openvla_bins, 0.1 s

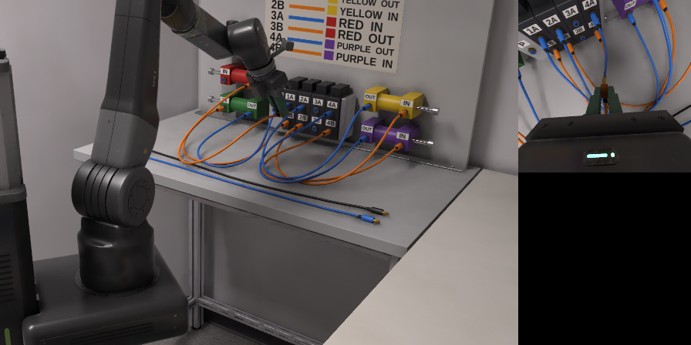R 57 -156 1595, 37 72 59, 60 30 -74, 12. Base. Camera 565, 4 -93 -36

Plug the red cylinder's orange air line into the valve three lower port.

138 125 143 128 118 125 0 128 128 128
